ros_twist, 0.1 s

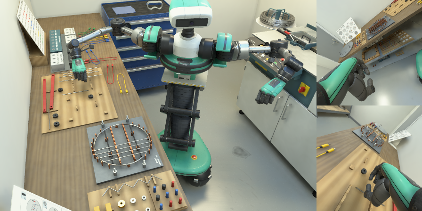R 244 -580 88, 0 3 -100, 83 55 1, 4, tips 18 33 106, 18 60 108, 7 44 74, -10 40 66, -21 39 59. L 370 420 195, 1 0 -100, -68 73 -1, 5, tips 18 -32 106, 18 -61 108, 6 -44 74, -10 -41 66, -22 -39 59. Base. Camera 1446 130 965, -76 -16 -63, -22 98 1

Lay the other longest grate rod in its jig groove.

right_twist: {linear: {x: -0.164, y: -0.151, z: -0.035}, angular: {x: -0.05, y: -0.07, z: 0.00}}
right_gripper: {position: 0.004}
right_thumb: {thumb_x: 0.000, thumb_y: 0.000, thumb_z: 0.000}
right_index: {index_x: 0.000, index_y: 0.000, index_z: 0.000}
right_middle: {middle_x: 0.000, middle_y: 0.000, middle_z: 0.000}
right_ring: {ring_x: 0.000, ring_y: 0.000, ring_z: 0.000}
right_little: {little_x: 0.000, little_y: 0.000, little_z: 0.000}
left_twist: {linear: {x: 0.000, y: 0.000, z: 0.000}, angular: {x: 0.00, y: 0.00, z: 0.00}}
left_gripper: {position: 0.006}
left_thumb: {thumb_x: 0.000, thumb_y: 0.000, thumb_z: 0.000}
left_index: {index_x: 0.000, index_y: 0.000, index_z: 0.000}
left_middle: {middle_x: 0.000, middle_y: 0.000, middle_z: 0.000}
left_ring: {ring_x: 0.000, ring_y: 0.000, ring_z: 0.000}
left_little: {little_x: 0.000, little_y: 0.000, little_z: 0.000}
cmd_vel: {linear: {x: 0.000, y: 0.000}, angular: {z: 0.00}}
